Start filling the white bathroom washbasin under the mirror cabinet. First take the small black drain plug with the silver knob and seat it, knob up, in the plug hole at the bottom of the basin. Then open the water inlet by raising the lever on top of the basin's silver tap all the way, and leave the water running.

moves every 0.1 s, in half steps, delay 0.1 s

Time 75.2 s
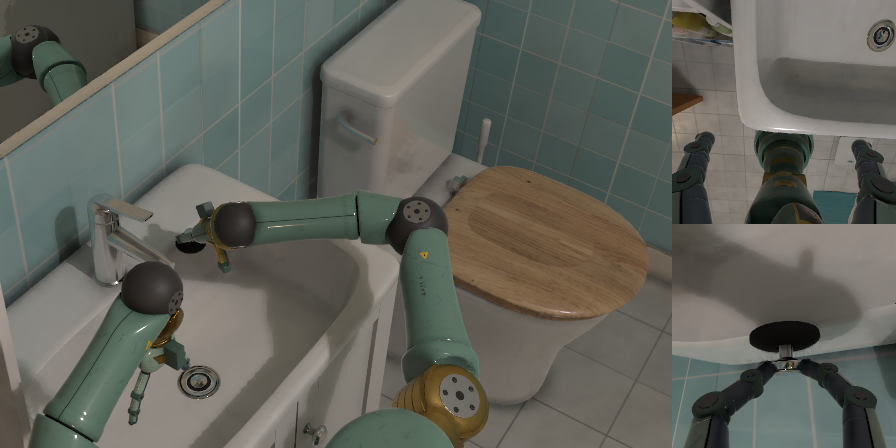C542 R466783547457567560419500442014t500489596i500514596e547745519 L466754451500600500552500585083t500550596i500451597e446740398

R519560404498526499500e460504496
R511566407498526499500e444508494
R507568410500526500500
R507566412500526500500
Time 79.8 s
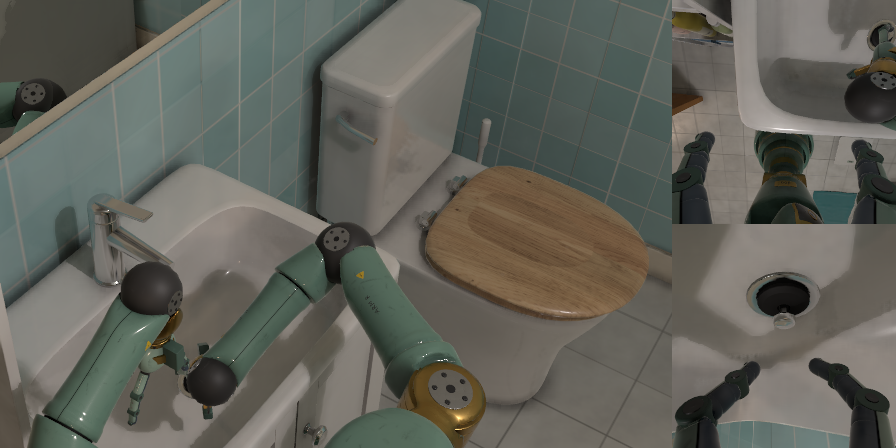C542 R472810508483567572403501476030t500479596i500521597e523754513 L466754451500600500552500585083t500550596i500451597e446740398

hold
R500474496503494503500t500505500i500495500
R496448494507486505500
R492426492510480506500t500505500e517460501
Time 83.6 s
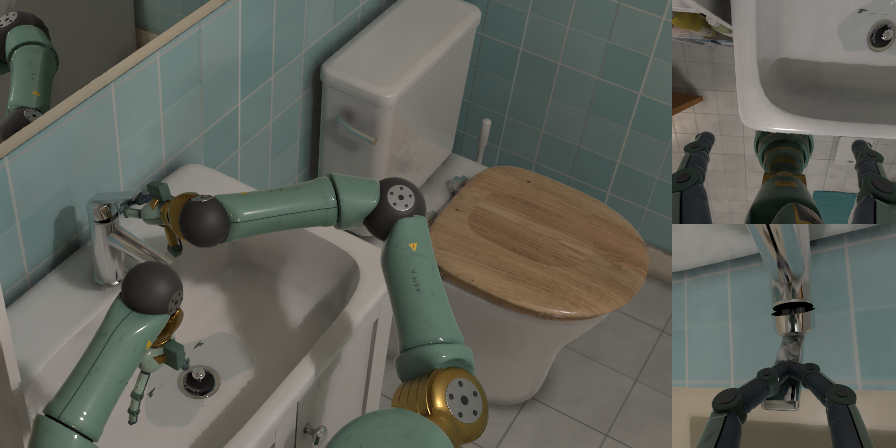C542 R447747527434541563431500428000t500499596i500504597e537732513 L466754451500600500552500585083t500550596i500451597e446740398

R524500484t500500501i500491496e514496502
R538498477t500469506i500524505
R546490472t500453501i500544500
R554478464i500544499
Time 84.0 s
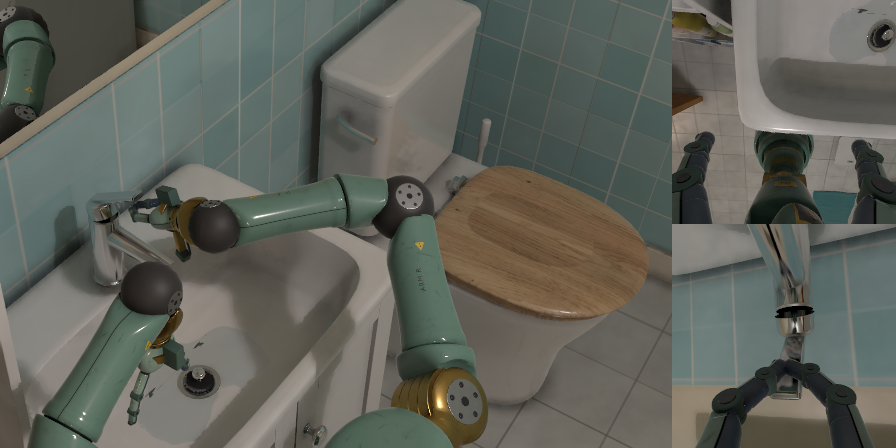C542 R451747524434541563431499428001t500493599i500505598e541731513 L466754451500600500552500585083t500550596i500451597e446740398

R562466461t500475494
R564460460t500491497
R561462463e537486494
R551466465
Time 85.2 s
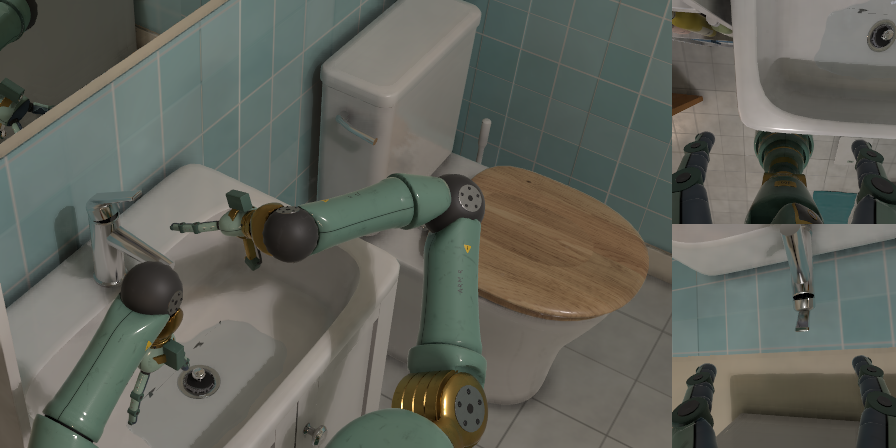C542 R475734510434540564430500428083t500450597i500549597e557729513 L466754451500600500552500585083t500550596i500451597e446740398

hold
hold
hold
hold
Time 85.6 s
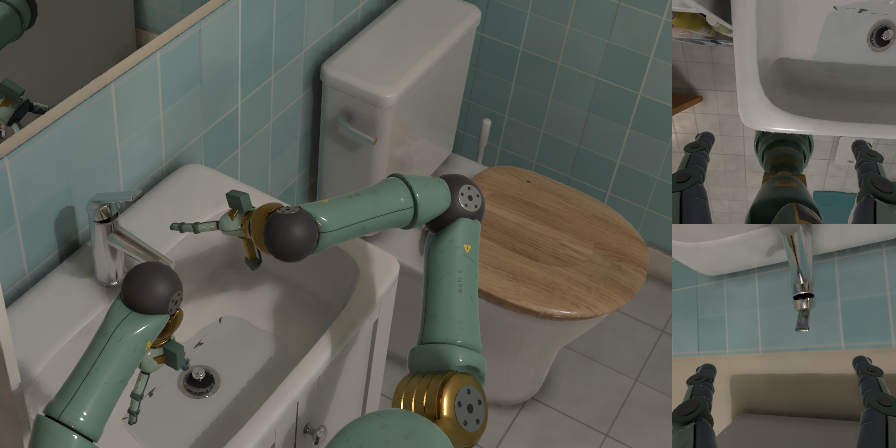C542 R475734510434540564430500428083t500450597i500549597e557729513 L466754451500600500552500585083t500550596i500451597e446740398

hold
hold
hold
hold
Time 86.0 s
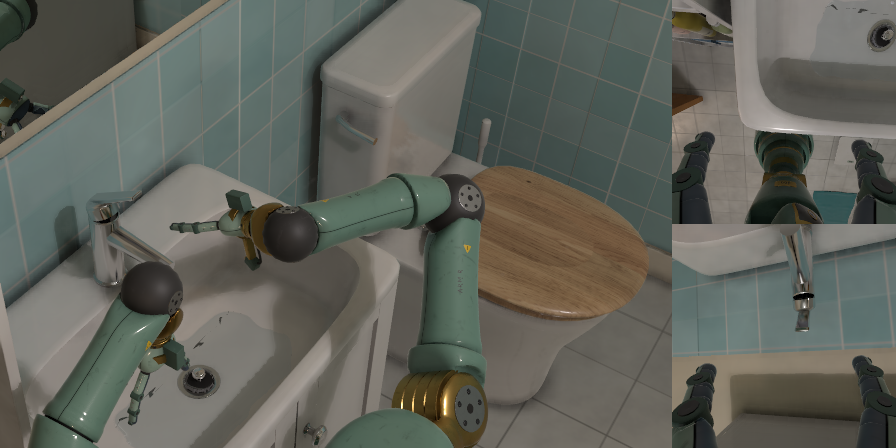C542 R474734510434540564430500428083t500450597i500549597e557729513 L466754451500600500552500585083t500550596i500451597e446740398

hold
hold
hold
hold
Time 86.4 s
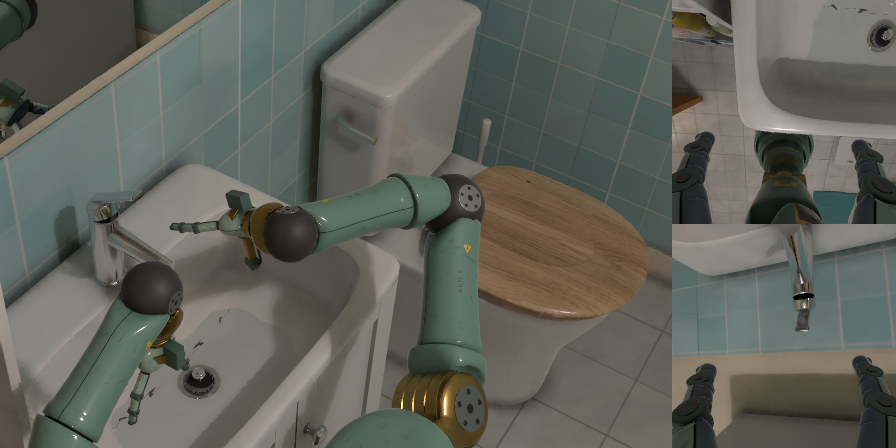C542 R474734510434540564430500428083t500450597i500549597e557729513 L466754451500600500552500585083t500550596i500451597e446740398

hold
hold
hold
hold
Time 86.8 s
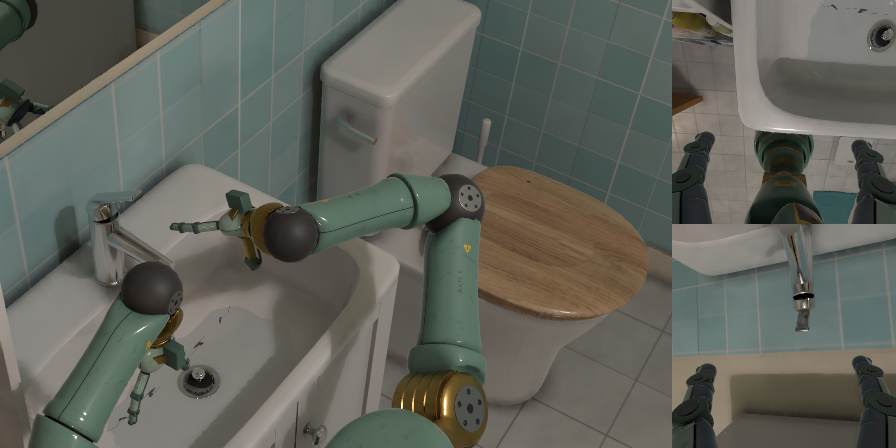C542 R474734510434540564430500428083t500450597i500549597e557729513 L466754451500600500552500585083t500550596i500451597e446740398

hold
hold
hold
hold
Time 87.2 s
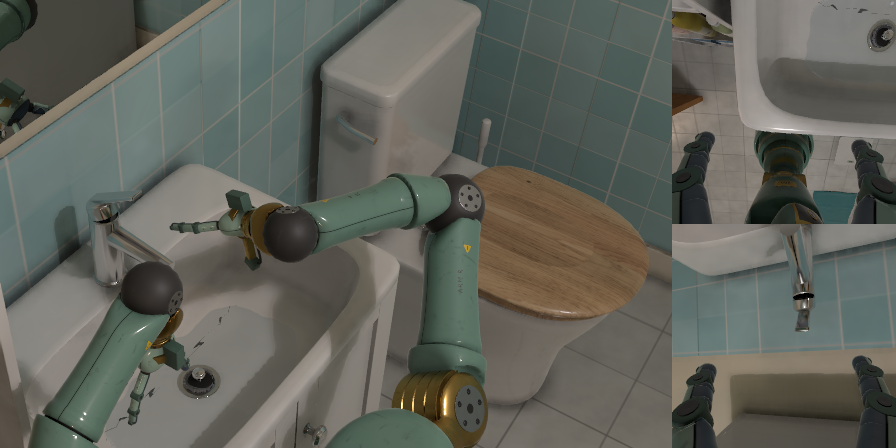C542 R474734510434540564430500428083t500450597i500549597e557729513 L466754451500600500552500585083t500550596i500451597e446740398

hold
hold
hold
hold
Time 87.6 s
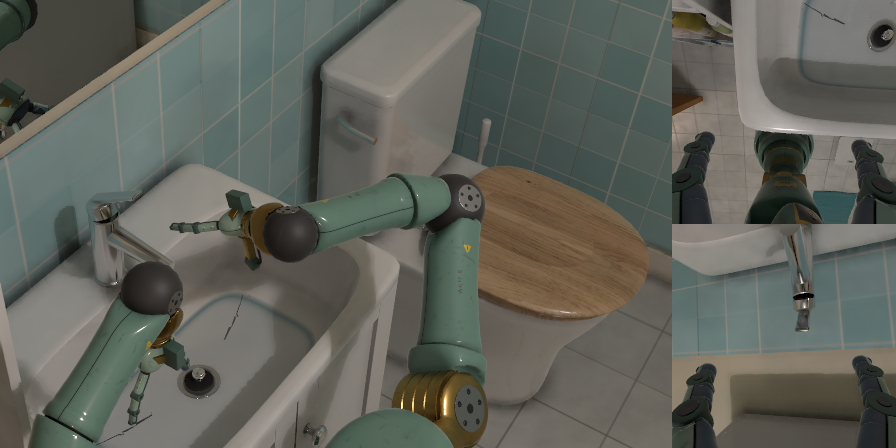C542 R474734510434540564430500428083t500450597i500549597e557729513 L466754451500600500552500585083t500550596i500451597e446740398

hold
hold
hold
hold
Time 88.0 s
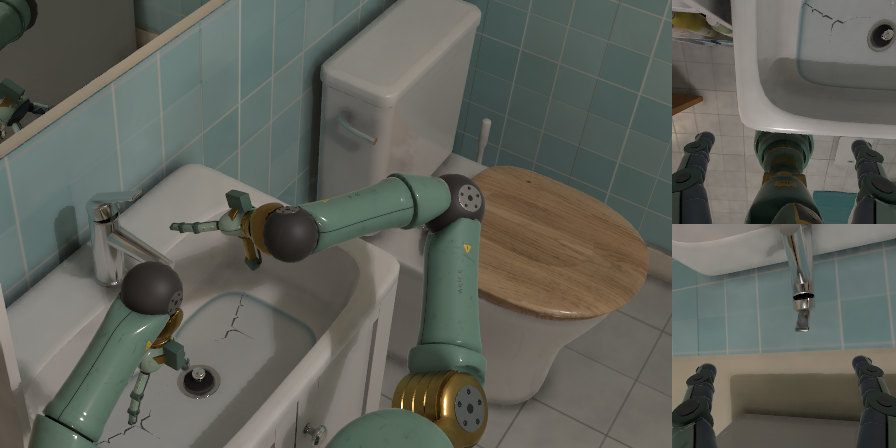C542 R474734510434540564430500428083t500450597i500549597e557729513 L466754451500600500552500585083t500550596i500451597e446740398

done
